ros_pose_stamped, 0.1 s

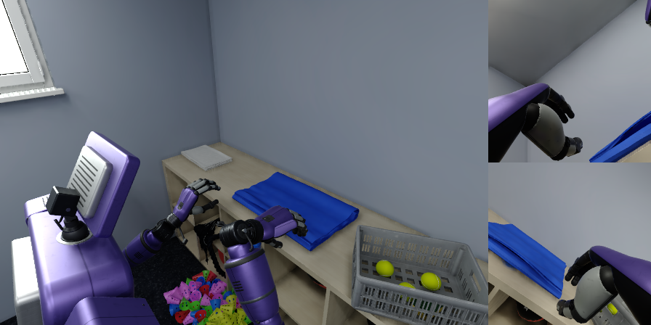R 809 -237 944, 49 0 -87, 87 0 49, 60, tips 26 39 218, 37 125 219, 7 125 219, -22 126 213, -48 129 191. L 785 275 922, 99 0 -17, -17 0 -99, 60, tips 26 -39 218, 37 -125 220, 7 -125 219, -22 -126 213, -48 -129 191. Camera 105 -878 1757, 55 71 -43, 77 -63 -4
right_pose: {position: {x: 0.8086, y: -0.2369, z: 0.9436}, orientation: {x: 0.683, y: 0.684, z: 0.181, w: 0.181}}
right_gripper: {position: 0.0598}
right_thumb: {thumb_x: 0.0259, thumb_y: 0.0388, thumb_z: 0.2177}
right_index: {index_x: 0.0366, index_y: 0.1246, index_z: 0.2195}
right_middle: {middle_x: 0.0069, middle_y: 0.1249, middle_z: 0.2195}
right_ring: {ring_x: -0.0221, ring_y: 0.1259, ring_z: 0.2128}
right_little: {little_x: -0.0481, little_y: 0.1294, little_z: 0.1914}
left_pose: {position: {x: 0.7853, y: 0.2750, z: 0.9215}, orientation: {x: -0.542, y: 0.540, z: -0.455, w: 0.456}}
left_gripper: {position: 0.0600}
left_thumb: {thumb_x: 0.0259, thumb_y: -0.0386, thumb_z: 0.2178}
left_index: {index_x: 0.0369, index_y: -0.1249, index_z: 0.2195}
left_middle: {middle_x: 0.0071, middle_y: -0.1249, middle_z: 0.2194}
left_ring: {ring_x: -0.0220, ring_y: -0.1261, ring_z: 0.2129}
left_little: {little_x: -0.0480, little_y: -0.1295, little_z: 0.1912}

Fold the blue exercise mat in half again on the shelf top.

right_pose: {position: {x: 0.8137, y: -0.2373, z: 0.9421}, orientation: {x: 0.684, y: 0.685, z: 0.175, w: 0.177}}
right_gripper: {position: 0.0564}
right_thumb: {thumb_x: 0.0260, thumb_y: 0.0437, thumb_z: 0.2177}
right_index: {index_x: 0.0365, index_y: 0.1202, index_z: 0.2194}
right_middle: {middle_x: 0.0069, middle_y: 0.1204, middle_z: 0.2194}
right_ring: {ring_x: -0.0221, ring_y: 0.1215, ring_z: 0.2128}
right_little: {little_x: -0.0481, little_y: 0.1255, little_z: 0.1914}
left_pose: {position: {x: 0.7856, y: 0.2750, z: 0.9214}, orientation: {x: -0.542, y: 0.540, z: -0.455, w: 0.456}}
left_gripper: {position: 0.0604}
left_thumb: {thumb_x: 0.0261, thumb_y: -0.0383, thumb_z: 0.2179}
left_middle: {middle_x: 0.0071, middle_y: -0.1250, middle_z: 0.2194}
left_ring: {ring_x: -0.0219, ring_y: -0.1263, ring_z: 0.2129}
left_little: {little_x: -0.0480, little_y: -0.1291, little_z: 0.1912}
